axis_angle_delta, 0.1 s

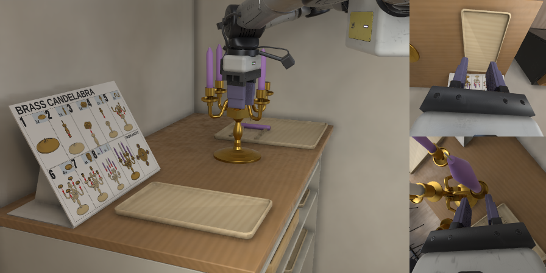R 429 -337 1150, 46 43 -78, 65 -76 -4, 31. L 400 227 1132, 1 0 -100, 44 90 0, 38. Base. Camera 431 1236 1321, 5 -96 -26, -100 -5 1

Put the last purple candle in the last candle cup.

right position: -2.8 -4.0 -2.7; rotation: 0.19 0.94 -0.28 18.3; gripper: 2.7
left position: 0.0 0.0 0.0
base: 0.0 0.0 0.0
